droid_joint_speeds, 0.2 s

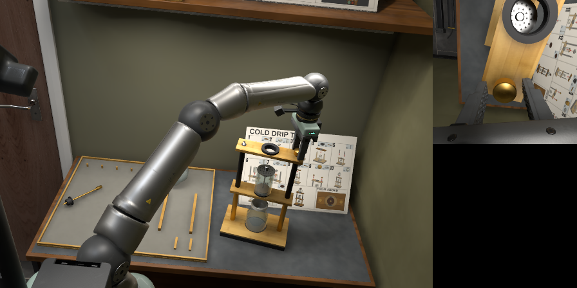R joints 31 49 -38 50 28 88 -161, 488 -483 1159, 0 0 -100, 98 19 0, 42. Torso joints 586. Base. Camera -553 -210 1910, 81 -2 -59, 4 -100 8

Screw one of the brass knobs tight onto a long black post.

[0.00, 0.00, 0.00, 0.00, 0.00, 0.00, -0.01, 0.65, 0.000, 0.000, 0.000, 0.00]
